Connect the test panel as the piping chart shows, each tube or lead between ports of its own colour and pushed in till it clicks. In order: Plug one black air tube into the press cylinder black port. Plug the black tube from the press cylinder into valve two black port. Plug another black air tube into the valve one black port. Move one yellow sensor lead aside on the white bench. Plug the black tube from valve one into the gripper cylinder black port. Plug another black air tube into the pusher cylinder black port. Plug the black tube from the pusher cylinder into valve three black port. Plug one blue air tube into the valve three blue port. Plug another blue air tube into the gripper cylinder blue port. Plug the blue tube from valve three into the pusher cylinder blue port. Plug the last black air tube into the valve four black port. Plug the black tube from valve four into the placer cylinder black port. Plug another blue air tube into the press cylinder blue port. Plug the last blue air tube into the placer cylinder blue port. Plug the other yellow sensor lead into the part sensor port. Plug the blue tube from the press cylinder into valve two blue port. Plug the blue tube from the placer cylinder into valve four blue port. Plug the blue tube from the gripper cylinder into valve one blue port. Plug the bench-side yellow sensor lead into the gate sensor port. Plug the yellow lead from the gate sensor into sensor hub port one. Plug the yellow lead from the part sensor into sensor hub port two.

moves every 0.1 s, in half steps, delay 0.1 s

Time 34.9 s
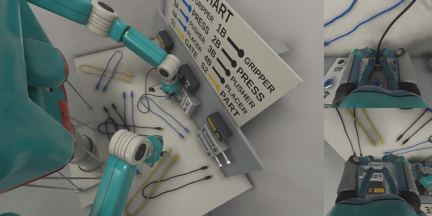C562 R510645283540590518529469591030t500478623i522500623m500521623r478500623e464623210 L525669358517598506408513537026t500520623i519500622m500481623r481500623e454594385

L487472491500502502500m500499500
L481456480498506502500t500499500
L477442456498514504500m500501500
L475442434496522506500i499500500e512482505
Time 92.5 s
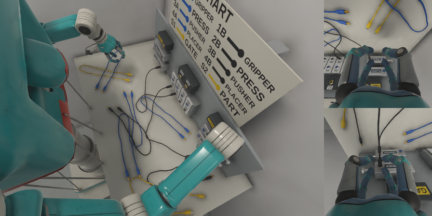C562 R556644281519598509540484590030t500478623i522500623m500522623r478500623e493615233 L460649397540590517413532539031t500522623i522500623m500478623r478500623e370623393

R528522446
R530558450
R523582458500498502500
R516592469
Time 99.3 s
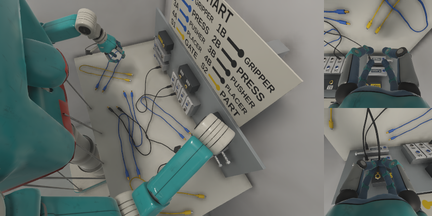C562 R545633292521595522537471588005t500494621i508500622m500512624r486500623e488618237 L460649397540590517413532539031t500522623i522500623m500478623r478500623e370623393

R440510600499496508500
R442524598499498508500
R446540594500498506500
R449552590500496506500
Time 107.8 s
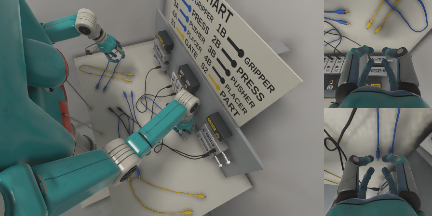C562 R538672314512599489599487499031t500478623i522500623m500522623r478500623e480616268 L460649397540590517413532539031t500522623i522500623m500478623r478500623e370623393

R498524500500502500500
R498536500
R500542502
R500542500
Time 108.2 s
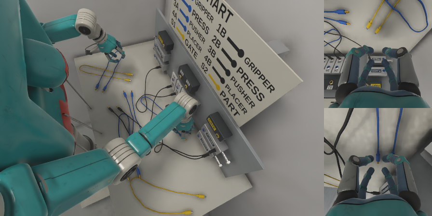C562 R538677314512599489599488498031t500478623i522500623m500522623r478500623e480615269 L460649397540590517413532539031t500522623i522500623m500478623r478500623e370623393

R498534500500500502500
R498522500
R498510500500500500500
hold
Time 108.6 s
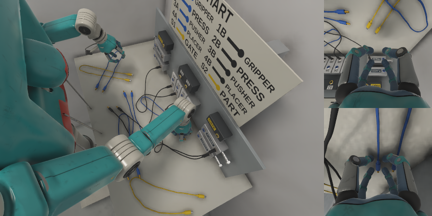C562 R538685314511599489599489498031t500478623i522500623m500522623r478500623e482614270 L460649397540590517413532539031t500522623i522500623m500478623r478500623e370623393

hold
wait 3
Rt500504500i496500500m500494500r505500500
hold
Rt500504500i495500500m500494500r505500500
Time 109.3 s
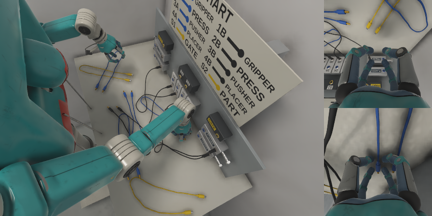C562 R538686314511599489599488498026t500481623i520500623m500520624r480500623e482614270 L460649397540590517413532539031t500522623i522500623m500478623r478500623e370623393

R500498498t500504500i495500500m500494499r505500500
Rt500504501m500494500r505500500
Rt500504501i495500501m500494500r505500500
Rt500504500i495500500m500500499r501500499
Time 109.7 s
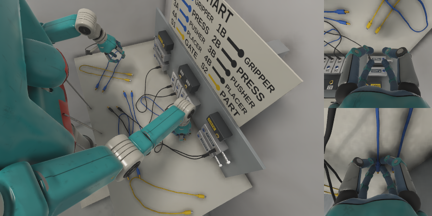C562 R538686314511599489599488498015t500486623i515500623m500514624r485500624e482614270 L460649397540590517413532539031t500522623i522500623m500478623r478500623e370623393

Rt500506500i495500500m500500499r500500499
Ri494500499
Rt500503498i495500497m500493497r506500497
Rt500507496i488500494m500486495r513500495
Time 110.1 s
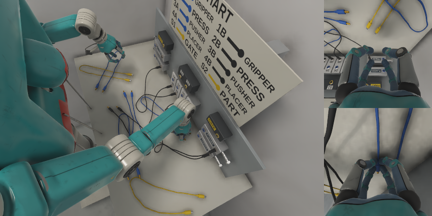C562 R538685314511599489599488498012t500489624i511500624m500515624r485500623e482614270 L460649397540590517413532539031t500522623i522500623m500478623r478500623e370623393

Rt500508495i487500493m500486494r514500495
Rt500509495i486500493m500485493r514500494
Rt500509495i487500493m500484492r516500492
Rt500510495i486500492m500483491r517500491
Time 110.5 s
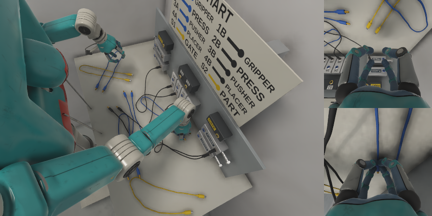C562 R538685314512599489599488498009t500491623i508500622m500513624r486500624e482614270 L460649397540590517413532539031t500522623i522500623m500478623r478500623e370623393

R500494500t500510494i486500491m500481489r518500490
R498486502500498500500t500510494i484500490m500480488r519500489
R498464504500492500500t500510494i483500489m500479487r521500488
R493440508502484500500i482500488m500478486r522500487
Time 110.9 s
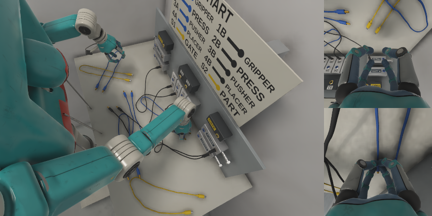C562 R538684314512599489599488499006t500493622i508500622m500513624r487500624e482614270 L460649397540590517413532539031t500522623i522500623m500478623r478500623e370623393

R491416511504478500500t500511493i481500487m500477485r523500486
R487400515504474500500t500512492i480500486m500475484r524500485
R482396519506472498500t500513492i479500485m500474483r525500484
R478400520506470498500t500513491i478500484r526500483
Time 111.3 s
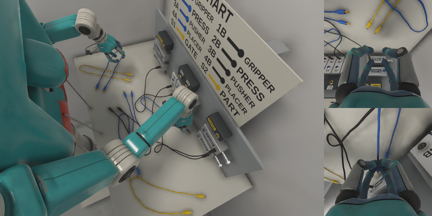C562 R536668316513599493598488513006t500493621i508500622m500513624r487500624e479617268 L460649397540590517413532539031t500522623i522500623m500478623r478500623e370623393

R474406524506468498500
R472410528506466496500
R467418532504462494500
R463426533502458494500
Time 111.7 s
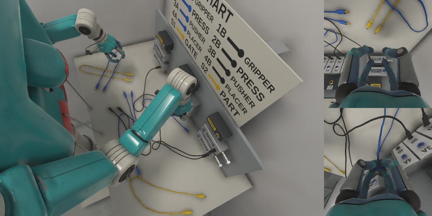C562 R530645323517599503591483539006t500493621i508500622m500513624r487500624e478617268 L460649397540590517413532539031t500522623i522500623m500478623r478500623e370623393

R459440537502456494500
R459456539500454494500
R459478541496452494500
R461500539494452496500
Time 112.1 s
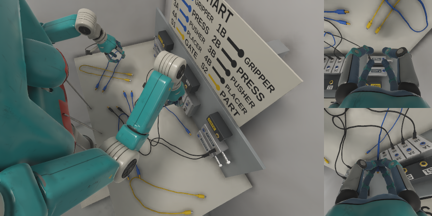C562 R522634331520597510571479567006t500493621i508500622m500513624r487500624e479616270 L460649397540590517413532539031t500522623i522500623m500478623r478500623e370623393

R467524538492454499500
R475542536490456501500
R491562533488462505500
R506574529487470507500
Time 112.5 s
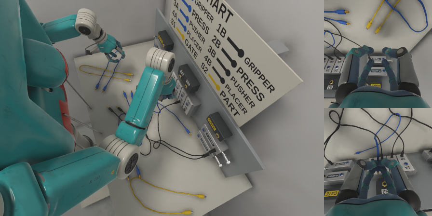C562 R516639338518598510548482586006t500493621i508500622m500513624r487500624e480614271 L460649397540590517413532539031t500522623i522500623m500478623r478500623e370623393

R518566523492482505500
R523548516498492504500
R517526509
R510512505500500500500e512492501
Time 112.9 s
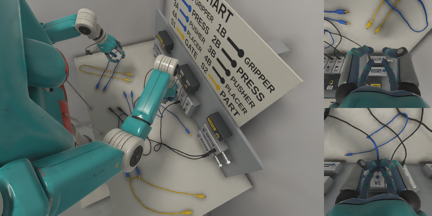C562 R519654344512599506535490593006t500493621i508500622m500513624r487500624e483611275 L460649397540590517413532539031t500522623i522500623m500478623r478500623e370623393

R504502502
hold
hold
hold
hold
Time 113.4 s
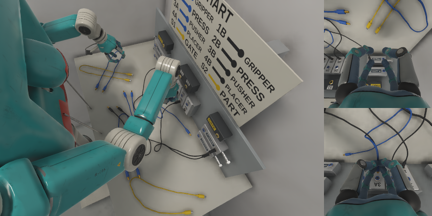C562 R520655344513599506535490593006t500493621i508500622m500513624r487500624e484610275 L460649397540590517413532539031t500522623i522500623m500478623r478500623e370623393

hold
hold
R508498503502500498500
R517498507502502498500
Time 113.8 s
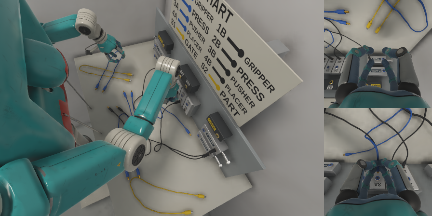C562 R520655344513599506535490593006t500493621i508500622m500513624r487500624e484610275 L460649397540590517413532539031t500522623i522500623m500478623r478500623e370623393

R525498510502502498500
R525498510502502496500
R521502508
R515502507502500498500
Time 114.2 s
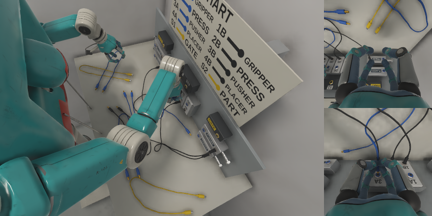C562 R525656346514599507536488593006t500493621i508500622m500513624r487500624e486607277 L460649397540590517413532539031t500522623i522500623m500478623r478500623e370623393

R512500505
R508496505
R504496502
hold
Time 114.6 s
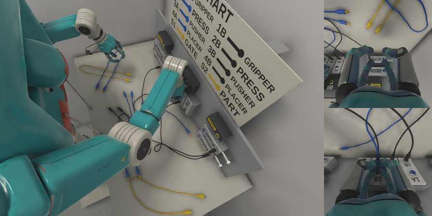C562 R528656348515599508536487593006t500493621i508500622m500513624r487500624e488606278 L460649397540590517413532539031t500522623i522500623m500478623r478500623e370623393

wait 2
R506496502
R510496503
R514494505
R517494507
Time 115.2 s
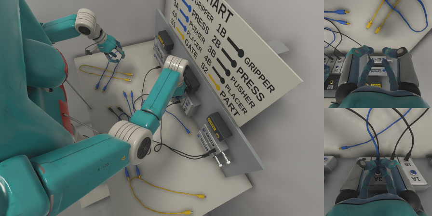C562 R529656348515599508536487593006t500493621i508500622m500513624r487500624e488605279 L460649397540590517413532539031t500522623i522500623m500478623r478500623e370623393

R519494508
R519494508
R519494508
hold
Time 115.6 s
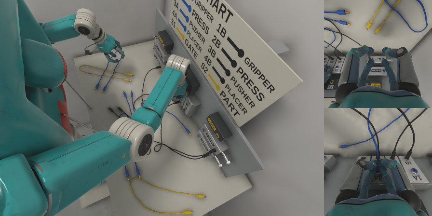C562 R530656349514599508536488593006t500493621i508500622m500513624r487500624e489602280 L460649396540590517413532539031t500522623i522500623m500478623r478500623e370623393

hold
R502496500
R492498495
R490498495
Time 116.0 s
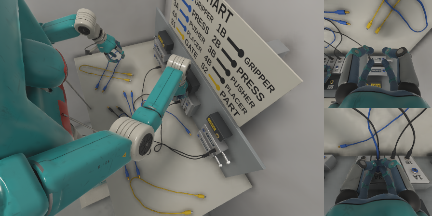C562 R530656349515599508536487593006t500493621i508500622m500513624r487500624e489603280 L460649397540590517413532539031t500522623i522500623m500478623r478500623e370623393

hold
hold
R496498498t500513492i479500485r525500483
R500498500t500506495i486500490m500481488r518500488
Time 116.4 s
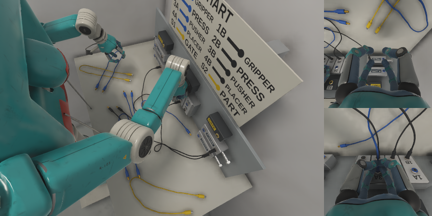C562 R530656349516598509535486592006t500493621i507500622m500513624r487500624e489604279 L460649397540590516413532539031t500522623i522500623m500478623r478500623e370623393

R498498498t500494500i502500498m500496496r503500496
R496498498t500486502i513500501m500507499r493500499
R492494497t500485503i515500502m500509500r491500500
R488488495t500488502i514500502m500510500r490500501
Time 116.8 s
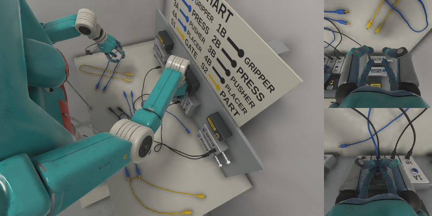C562 R530656348515598508536487593012t500488621i510500621m500514623r486500622e489604279 L460649397540590517413532539031t500522623i522500623m500478623r478500623e370623393

R487474493502504500500t500496501i506500501m500505501r495500501
R483462489504510502500m500502500
R476448478510522503500r501500500
R469440465514534501500
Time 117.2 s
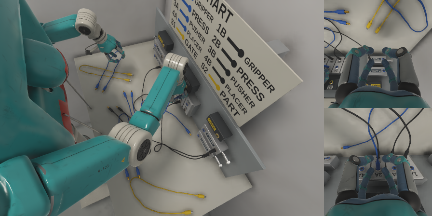C562 R527651347515598509539486591031t500478623i522500623m500522623r477500623e488606277 L460649397540590517413532539031t500522623i522500623m500478623r478500623e370623393

R466446451516542501500
R464456443518546503500
R465470435516546505500
R465480429514546505500
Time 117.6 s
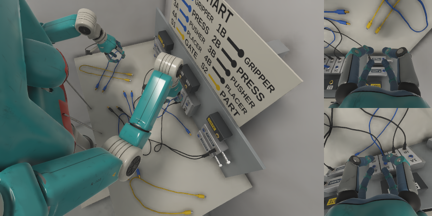C562 R521640338517597516563476574030t500478624i522500623m500522623r478500623e480615269 L460649397540590516413532539031t500522623i522500623m500478623r478500623e370623393

R464490425512546505500
R462498423512546505500
R464506423510544505500
R464514421506542506500
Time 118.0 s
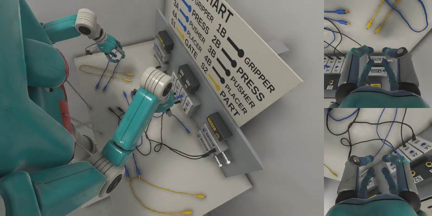C562 R514638324519596519583474549030t500478624i522500623m500522623r479500623e467624260 L460649397540590516413532539031t500522623i522500623m500478623r478500623e370623393

R464520421503542508500
R464526421503542508500
R466530421501540508500
R468536421499540510500
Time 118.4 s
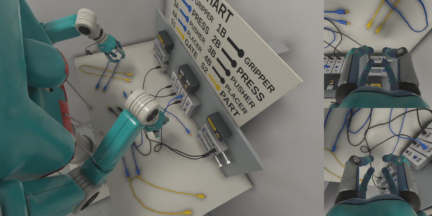C562 R506643304520596517596477515030t500478624i522500623m500522623r479500623e452629250 L460649397540590516413532539031t500522623i522500623m500478623r478500623e370623393

R468542423497540512500
R468546427495538512500
R471550432493538511500
R471556434493538513500
